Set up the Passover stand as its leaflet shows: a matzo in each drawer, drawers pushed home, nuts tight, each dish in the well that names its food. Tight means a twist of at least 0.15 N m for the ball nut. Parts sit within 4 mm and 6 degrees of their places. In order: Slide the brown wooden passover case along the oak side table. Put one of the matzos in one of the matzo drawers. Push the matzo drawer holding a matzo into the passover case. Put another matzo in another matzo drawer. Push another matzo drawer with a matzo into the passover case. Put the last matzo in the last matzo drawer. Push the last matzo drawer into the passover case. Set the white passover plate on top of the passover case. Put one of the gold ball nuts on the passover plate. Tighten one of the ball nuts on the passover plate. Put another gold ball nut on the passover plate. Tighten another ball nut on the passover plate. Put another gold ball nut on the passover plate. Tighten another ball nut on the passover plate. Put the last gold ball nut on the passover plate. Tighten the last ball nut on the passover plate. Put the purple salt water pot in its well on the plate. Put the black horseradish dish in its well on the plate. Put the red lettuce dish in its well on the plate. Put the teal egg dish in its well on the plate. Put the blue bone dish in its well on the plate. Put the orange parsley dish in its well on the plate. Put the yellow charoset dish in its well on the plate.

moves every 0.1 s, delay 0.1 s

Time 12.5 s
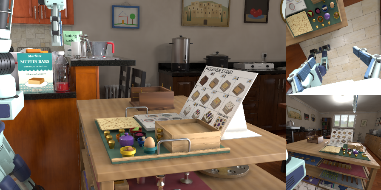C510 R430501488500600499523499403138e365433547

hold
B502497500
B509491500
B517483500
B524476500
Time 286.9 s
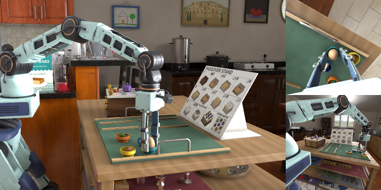C510 R505583488499600499447499415050e436486534

R500489502
R500476506
R498463515
R496457525
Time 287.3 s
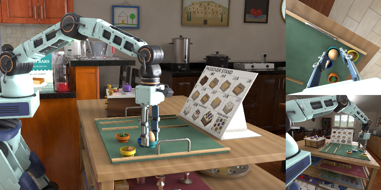C510 R505574491500600499447499415050e434480537

R496455531500501501500
R496456534
R496459535
R497461538
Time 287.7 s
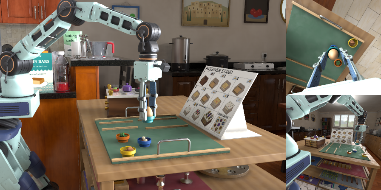C510 R503555505500600499446499416050e428466547

R496467544501501500500
R494473549
R493480552500501501500
R493486553
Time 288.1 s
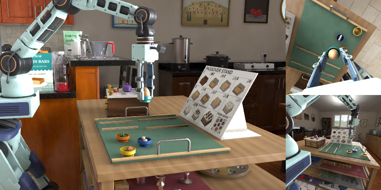C510 R501543523500600499445499416050e423457555

R494494552
R495497553
R495499555501501500500
R496500557
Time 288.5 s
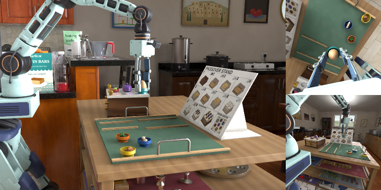C510 R498541549499600499444499417050e415449568

R494501557
R494502556
R494501556500501500500
R494500554
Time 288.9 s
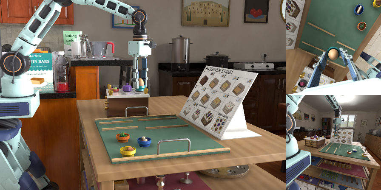C510 R496541571500600499444499417050e412447575

R495500554
R496499553
R496499555501501500500
R496499556
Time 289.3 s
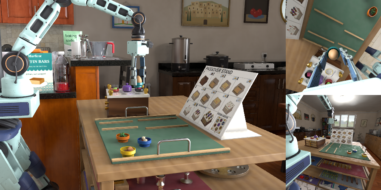C510 R494541594500600499443499418050e410446583

R496499556
R496500555
R495500556
R493501556501501500500
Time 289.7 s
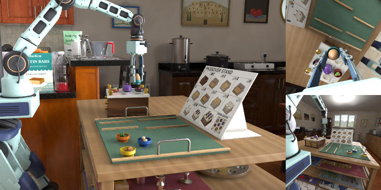C510 R491541619499600499442499418050e410449592

R493500556
R494499555
R494499556
R494502555500501500500
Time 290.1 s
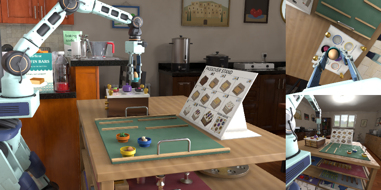C510 R488541646499600499441499419050e412456605

R494511551
R495521543
R497526526
R499524510
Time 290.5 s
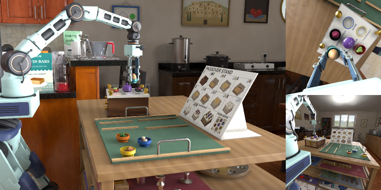C510 R486549664499600498441498420050e415465615

R500514501
hold
hold
R500499499
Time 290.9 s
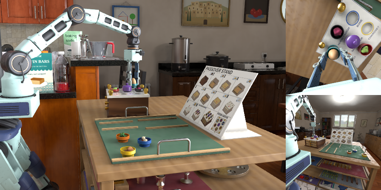C510 R485552665499600499441499420050e415465615

R500501499
R502505499
R503509499
R502510500
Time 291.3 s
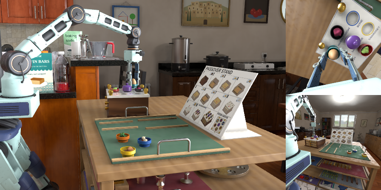C510 R486555664499600499441499420050e416466616

R500509500
R500505500
hold
hold
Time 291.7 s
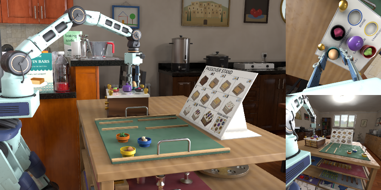C510 R486557664499600499441499419050e416467616

hold
R500500500500501500515
R500500500500501500509
R500500500500500500500
hold
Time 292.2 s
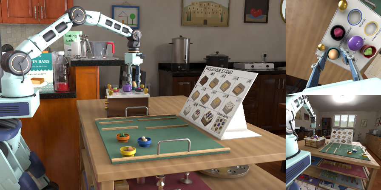C510 R486557664499600499440499420059e416467616

R500494499
R500482499
R500467499500498500500
R500455498500496500500
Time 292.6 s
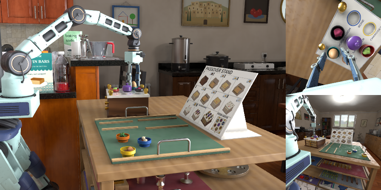C510 R486554664499600499440499420059e415466615

R500458485500492500500
R502476463500486500500
R504492447500483500500
R505499443500484501500
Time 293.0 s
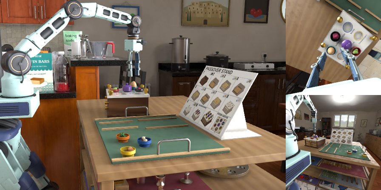C510 R487538656500600499451499413059e413459609

R504500443500484501500
R504501442499484500500
R504500442499484500505
R504499443499484500500
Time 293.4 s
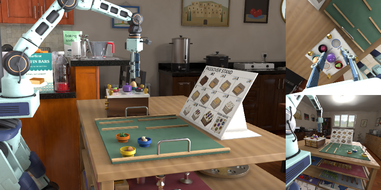C510 R489538628500600500477500403059e410449593

R504499442499483500500
R504500442500483500497
R505500442500484501500
R506500443499484501500
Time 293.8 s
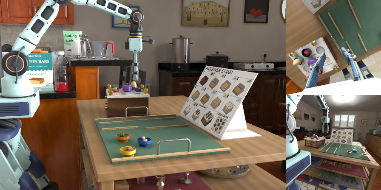C510 R491538603500600500502500400061e409445582

R506500442499483500500
R505499442500484500500
R505500441500484500500
R506502440499484500500e505503482
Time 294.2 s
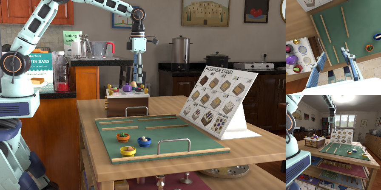C510 R494537577500600500527500404061e410445572

R506506441499485500504
R506511444499487500500
R505517445499488500500
R505522448500489500497
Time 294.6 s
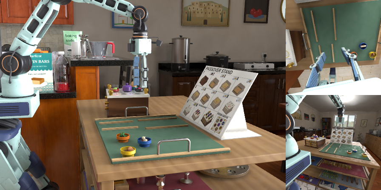C510 R496540555500600500545500411065e413447566

R505526449500491499500
R504531449499492499500
R504533451499493499500
R505534454499494500500
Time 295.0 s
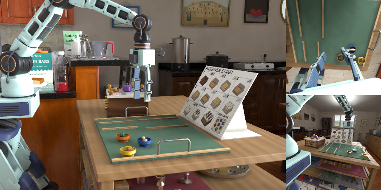C510 R499551532500600500557500418062e419454555

R506534456499494500500
R505534456500494499500
R503528461500495499500
R502521470499496499500
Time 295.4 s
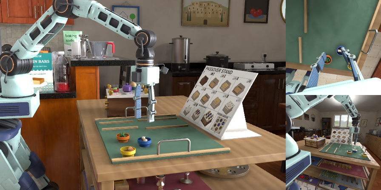C510 R501568510500600500566500425062e427467541

R502512483
R501505493
hold
hold
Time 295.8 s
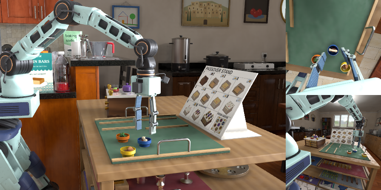C510 R502573504500600499568499427062e428470539

hold
R498510500
R497521500
R498525500
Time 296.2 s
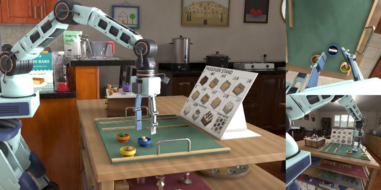C510 R501574504501600499568499426062e428470539

R500521500
R500512500
R500503500
hold
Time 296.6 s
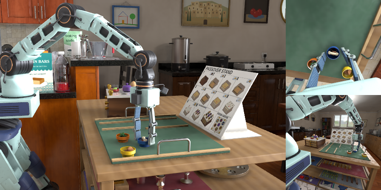C510 R501583504500600499568499426062e430473538

R500500500500499500478
hold
hold
hold
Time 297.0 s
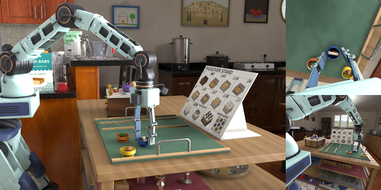C510 R501583504501600499568499427051e430473538

hold
hold
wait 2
R500489504
R499477511500501500500
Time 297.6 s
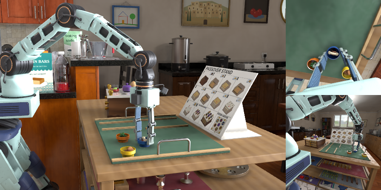C510 R501583504501600499568499427049e430473538

R498468525
R497466539
R497466547500501501500
R496467548
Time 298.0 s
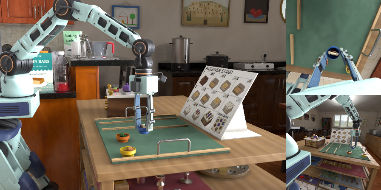C510 R500569516501600499567498426049e424461548

R496469547501501501500
R496470549
R496474552501501501500
R496478555500501500500
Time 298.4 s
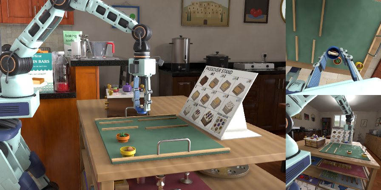C510 R498557534501600499566499425049e419454555

R495483557500501500500
R495488556
R497493557501502501500
R497497557
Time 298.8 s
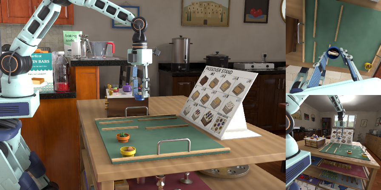C510 R496549562501600499565499424049e414448568

R497499556500501500500
R496501556500501500500
R497502555501501500500
R498503555501501500500
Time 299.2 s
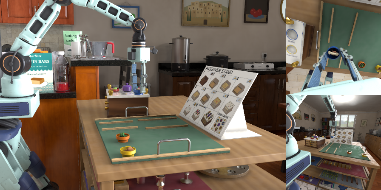C510 R494549587500600499563499423049e413448577

R499504557
R498504558
R498504556
R497504553501501500500
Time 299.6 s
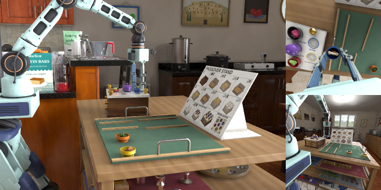C510 R493550608500600499563499422049e415450584

R497504543
R497503530
R499500515
R499500505
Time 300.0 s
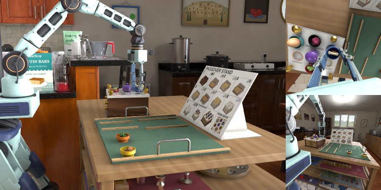C510 R492552627500600499562499422049e417454592

hold
hold
R499506499
R499512498
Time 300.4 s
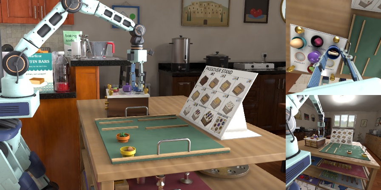C510 R491552628500600500562500422049e417454593

R499512498
R499509500
R500505500
hold
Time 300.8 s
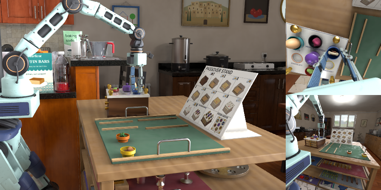C510 R491557628500600500562500422049e418455593

hold
hold
R500500500499500499514
R500500500499500500510
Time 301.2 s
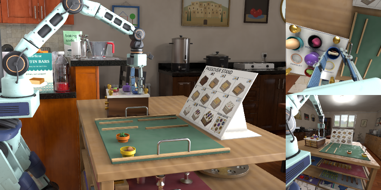C510 R491557628501600500562499422049e417455593

hold
R500500499500500500500
hold
hold
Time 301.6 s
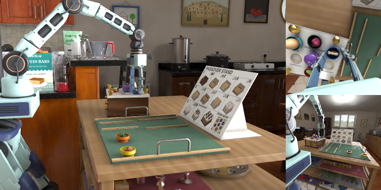C510 R491557628500600499562499422059e418455593

R500493501
R500482501
R498476490500499500500
R496480471500496500500
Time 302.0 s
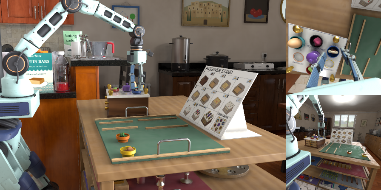C510 R491552628500600499562499422059e416454593

R495488454500495500500
R494495444500494500500
R494500442500494500500
R494502442500494501500
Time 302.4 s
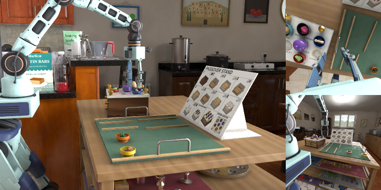C510 R489548607501600500568499427059e411447584

R494501442500494501504
R494500441499494500500
R494499441499494500500
R494501441499494500497
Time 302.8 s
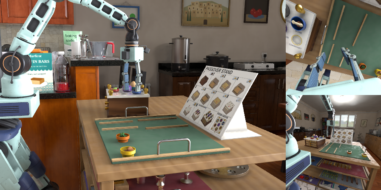C510 R486548582501600500575499434063e407443574

R494503441500495500500
R493505442500495500500
R493510444499495501500
R494516445499496501500
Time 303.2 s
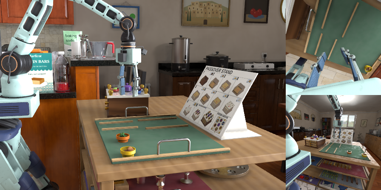C510 R483550553501600500581499441060e405442563

R495522446499496500500
R495527447
R494531449500498500504
R494532451500497500500
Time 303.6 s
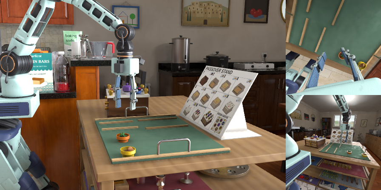C510 R481560533500600500583500444060e408445556

R495528459
R497521470499499499500
R499512482499499499504e506506495
Re503502501
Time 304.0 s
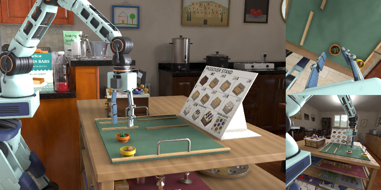C510 R480571516501600500585500447064e413451546

R500500499499500500497
hold
hold
hold
hold
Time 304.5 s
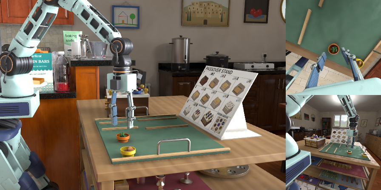C510 R480571516501600499585499447061e414452546

R501512500
R502523499
R502528499
R500523500
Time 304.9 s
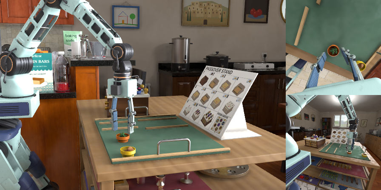C510 R481578515500600499585499447061e416454545

R499513501
R500504500
hold
R500499500500500500479
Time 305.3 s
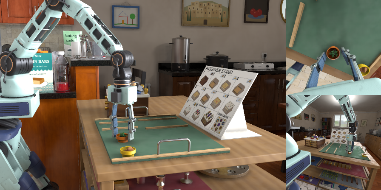C510 R480583515501600499585499447061e419457544

hold
R500500500
hold
hold
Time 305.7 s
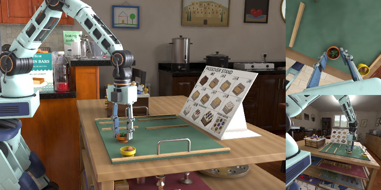C510 R480583515501600499585499447050e419457544

hold
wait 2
R500488503
R500476508
R499466522
